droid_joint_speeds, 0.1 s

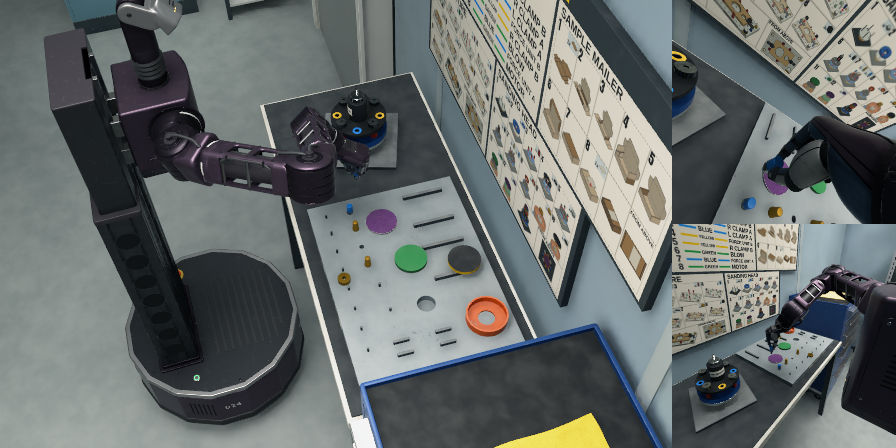R joints 107 46 -121 133 -132 79 -67, 446 -141 145, 1 1 -100, 96 -27 1, 4, tips 14 27 105, 14 49 106, 6 37 53, -8 35 47, -18 35 43. Torso joints 592. Base. Camera 129 -1400 1577, 12 61 -78, 96 -28 -7

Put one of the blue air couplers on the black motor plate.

[0.27, -0.71, -0.22, -0.25, 0.34, -0.08, 0.60, 1.00, 0.000, 0.000, 0.000, 0.000, 0.000, 0.000, 0.000, 0.000, 0.000, 0.000, 0.000, 0.000, 0.000, 0.000, 0.000, 0.010, 0.000, 0.000, 0.00]
